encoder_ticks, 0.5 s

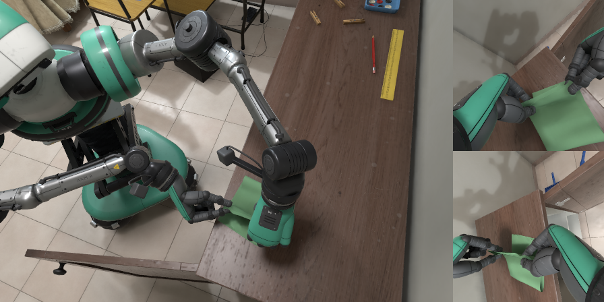R joints 121 -10 -95 78 49 -57 -162, 594 314 855, 43 89 -17, 52 -40 -76, 0, tips 15 37 124, 17 50 125, 6 44 68, -10 41 61, -21 40 55. L joints -28 135 45 59 136 -74 -46, 665 372 869, -17 19 -97, -66 71 25, 0, tips 14 -40 125, 16 -52 126, 6 -44 66, -10 -41 59, -21 -41 53. Torso joints 62. Camera 780 285 1454, -46 14 -88, 42 90 -8
3426,1931,969,2938,2607,1395,204,0,15,37,124,17,50,125,6,44,68,-10,41,61,-21,40,55,1724,3583,2563,2715,3591,1201,1527,0,14,-40,125,16,-52,126,6,-44,66,-10,-41,59,-21,-41,53,62

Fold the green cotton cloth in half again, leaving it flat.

3450,1872,996,2899,2636,1363,188,0,16,42,123,18,44,123,6,44,68,-11,41,60,-21,40,55,1785,3515,2554,2758,3569,1176,1515,0,16,-48,122,18,-44,123,6,-44,66,-11,-42,59,-21,-41,53,62
